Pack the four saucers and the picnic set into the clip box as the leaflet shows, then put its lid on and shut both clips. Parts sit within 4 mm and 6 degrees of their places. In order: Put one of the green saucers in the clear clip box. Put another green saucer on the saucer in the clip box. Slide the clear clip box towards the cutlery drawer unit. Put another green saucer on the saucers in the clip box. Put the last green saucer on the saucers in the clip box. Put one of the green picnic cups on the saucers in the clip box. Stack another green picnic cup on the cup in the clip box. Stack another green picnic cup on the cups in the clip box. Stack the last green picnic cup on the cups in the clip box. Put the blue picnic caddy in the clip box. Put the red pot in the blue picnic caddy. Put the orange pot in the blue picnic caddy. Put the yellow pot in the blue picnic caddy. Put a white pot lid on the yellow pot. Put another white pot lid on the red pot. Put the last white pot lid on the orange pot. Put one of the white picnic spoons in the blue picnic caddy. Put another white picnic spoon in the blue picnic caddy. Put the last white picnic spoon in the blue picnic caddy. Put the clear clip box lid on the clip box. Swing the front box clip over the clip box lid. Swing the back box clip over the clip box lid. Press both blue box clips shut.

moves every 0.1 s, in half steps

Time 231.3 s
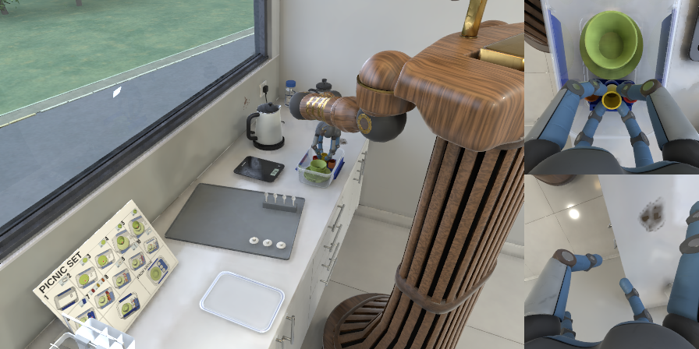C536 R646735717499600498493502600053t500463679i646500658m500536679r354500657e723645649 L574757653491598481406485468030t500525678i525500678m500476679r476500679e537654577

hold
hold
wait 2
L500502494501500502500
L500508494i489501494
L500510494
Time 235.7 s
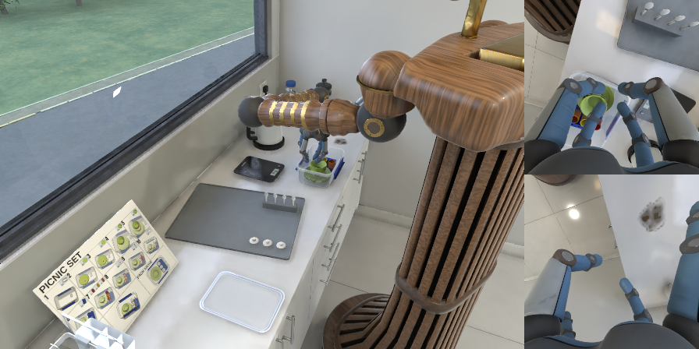C536 R646735717499600498493502600053t500463679i646500658m500536679r354500657e723645649 L551736612492599489432486428040t500530678i529500679m500470679r471500679e490644542

L444498400503470500500
L444500400503468500500
L445500402503470500500e454500399
L447500400503470500500
L445500402504470502500
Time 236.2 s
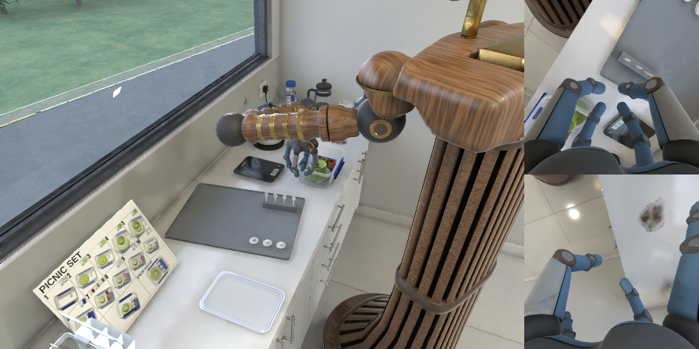C536 R646735717499600498493502600053t500463679i646500658m500536679r354500657e723645649 L536735585495600492456490411040t500530678i529500679m500470679r471500679e475646512

L447502403503470500500
L447504403503470500500e479500382
L447508403503468500500e488500380
L445514404503470500500e495500376
L447518406503470500500e502502373
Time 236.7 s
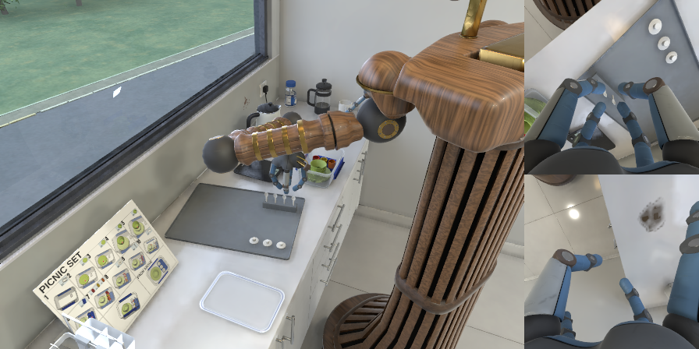C536 R646735717499600498493502600053t500463679i646500658m500536679r354500657e723645649 L522737560497600495483494402040t500530678i529500679m500470679r471500679e470646476

L447524406503470500500e511502373
L447528406504472499500e521500375
L448532407504472499500
L449532409503470500500
L450530413502472499500
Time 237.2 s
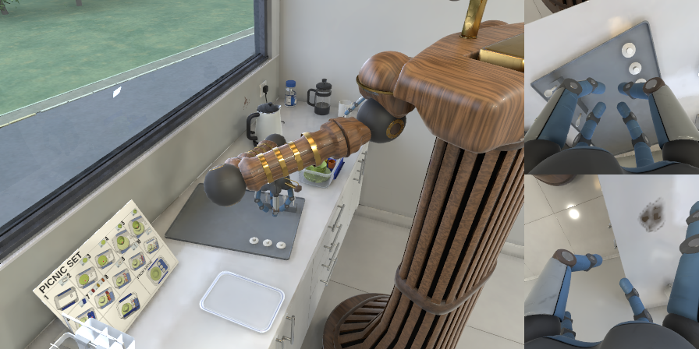C536 R646735717499600498493502600053t500463679i646500658m500536679r354500657e722646649 L507745535499600498511498401040t500530678i529500679m500470679r471500679e477647441

L457528421502476499500
L466520437503480500500
L479512458503488500500
L489506478500494500500
hold
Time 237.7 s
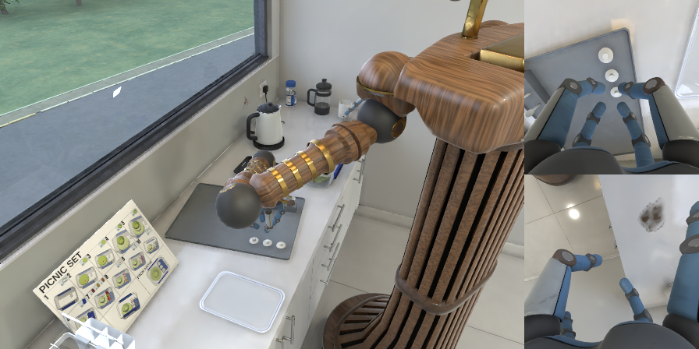C536 R646735717499600498493502600053t500463679i646500658m500536679r354500657e722646649 L499751521500600500526500404040t500530678i529500679m500470679r471500679e486647423

L500500497
hold
L500500497
hold
hold
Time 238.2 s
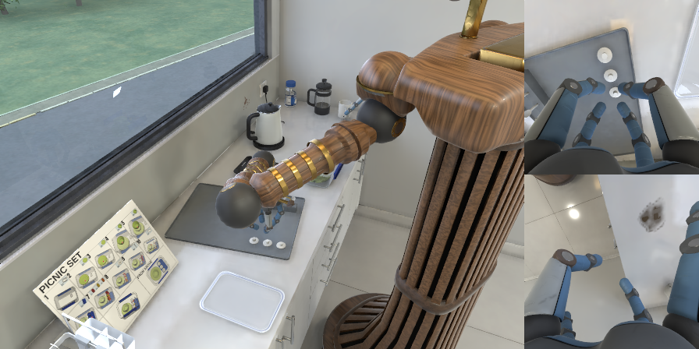C536 R646735717500600498493502600053t500463679i646500658m500536679r354500657e722646649 L499751521500600500527500404040t500530678i529500679m500470679r471500679e486647423

hold
hold
hold
L503500500
L504500502
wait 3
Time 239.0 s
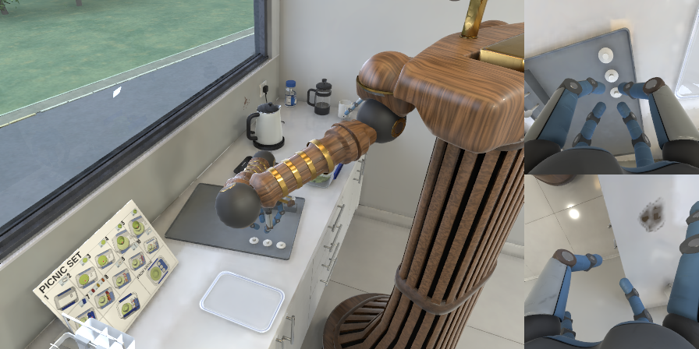C536 R646735717500600498493502600053t500463679i646500658m500536679r354500657e722646649 L499751521500600499527500404040t500530678i529500679m500470679r471500679e485647423

L505514496t500496500i496500500m500505500r504500500
L508532493
L510544494502498499500t500496500i496500500
L512550492t500498499i496500498m500504498r505500498e507528505
L509552492t500499500i499500500m500501500r501500500
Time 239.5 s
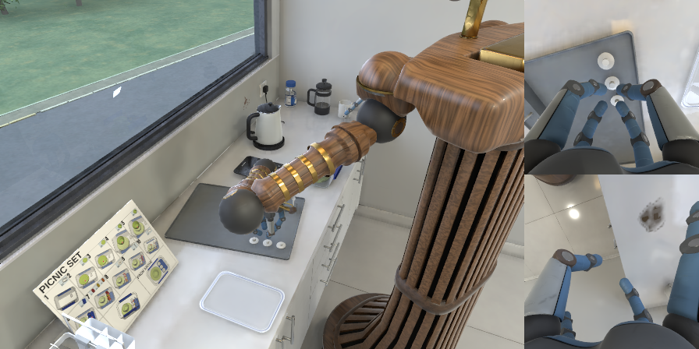C536 R646735717500600498493502600053t500463679i646500658m500536679r354500657e722646649 L501760520501600500527500404030t500525678i525500678m500475678r475500679e487652423

L508550493501500502500t500498499i496500498m500504498r504500498
L506540498t500494497i492500496m500509496r509500496
L503526497t500500501i501500501m500499501r499500501
L502512499t500499500i499500500m500501500r501500500
Lt500497499i495500498m500505498r505500498
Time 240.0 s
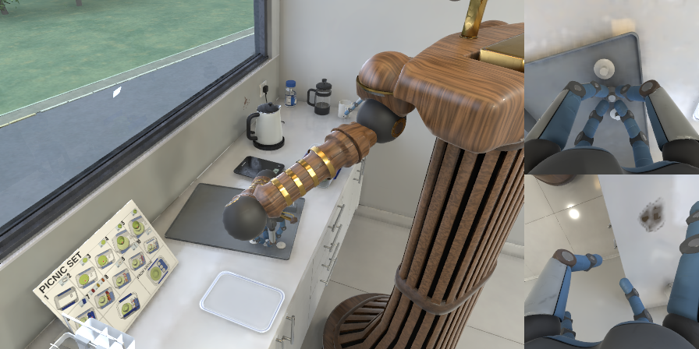C536 R646735717500600498493502600053t500463679i646500658m500536679r354500657e722646649 L502769520500600500527500404025t500523678i522500677m500479677r479500677e489658424

Lt500502501i503500502m500496502r497500502
Lm500495502r495500502
Lt500501502i503500503m500497503r497500503
Lt500496501i497500501m500503501r503500501
Lt500495500i495500500
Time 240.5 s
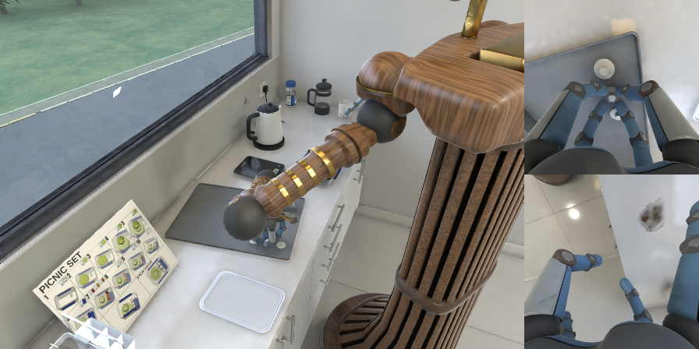C536 R646735717500600498493502600053t500463679i646500658m500536679r354500657e722646649 L502769520500600500527500404025t500522679i522500679m500478679r478500679e489658424

Lt500495500i494500500m500505500r506500500
Lt500495500i494500500m500505500r506500500
Lt500495500i494500500m500505500r506500500
Lt500495500i494500500m500506500r506500500
Li499500499m500506499r502500499
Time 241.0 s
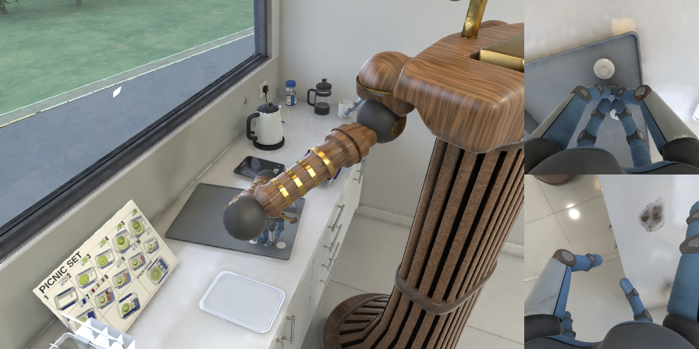C536 R646735717500600498493502600053t500463679i646500658m500536679r354500657e722646649 L502769520500600500527500404011t500515680i515500680m500484680r485500680e489658424

Lt500497498i495500497m500505497r506500497
Lt500493495i489500493m500510493r512500493
Lt500490493i483500490m500515490r517500490
Lt500490494
hold
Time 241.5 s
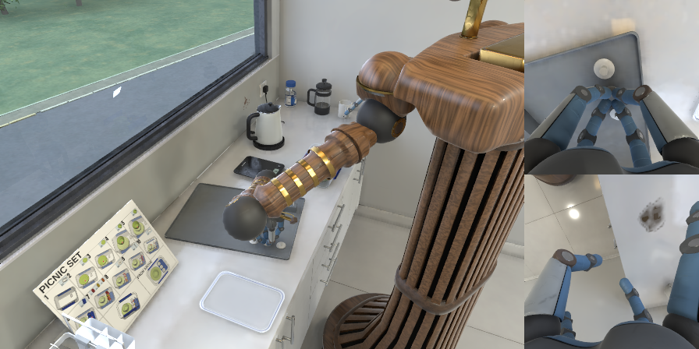C536 R646735717500600498493502600053t500463679i646500658m500536679r354500657e722646649 L502769520500600500527500404009t500514678i514500679m500486678r486500679e489658424

hold
L502480499
L502458499r516501491
L501438502
L502426506
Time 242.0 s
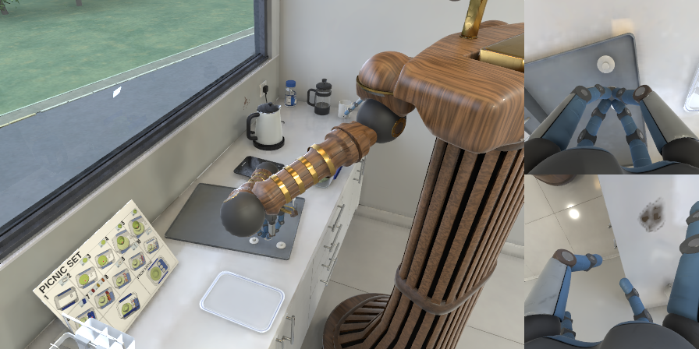C536 R646735717500600498493502600053t500463679i646500658m500536679r354500657e722646649 L502759520500600501527501404009t500514678i514500679m500486678r486500679e488654423

L511418522
L521416542
L533430567e460492573
L540448585e455506598
L545466594499498498500e459520611
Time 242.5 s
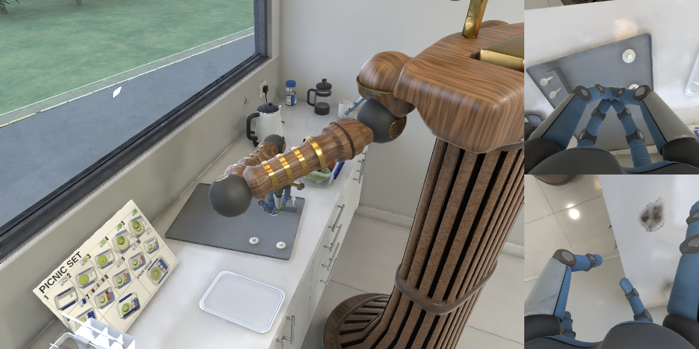C536 R646735717500600498493502600053t500463679i646500658m500536679r354500657e722646649 L510741536500600500528500404009t500514678i514500679m500486678r486500679e480649436

L545480596e468530618
L546490598e477534622
L549494598501498502500e484534624
L549496598e491530626
L549498598e499528623
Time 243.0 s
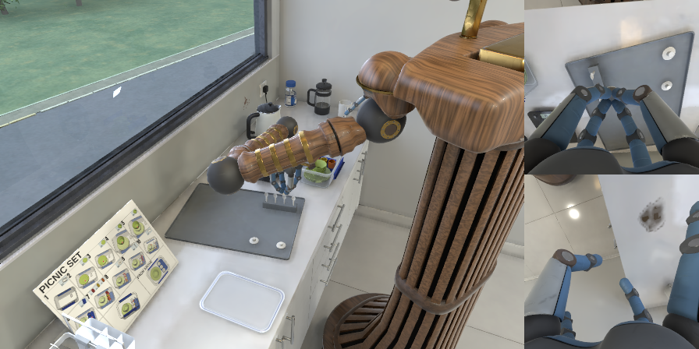C536 R646735717500600498493502600053t500463679i646500658m500536679r354500657e722646649 L522739564500600500529500404009t500514678i514501679m500486678r486500679e474657469

L547498599e507524619
L546498598502498499500e512520617
L545500596e517514613
L546500595503498500500
L546498595
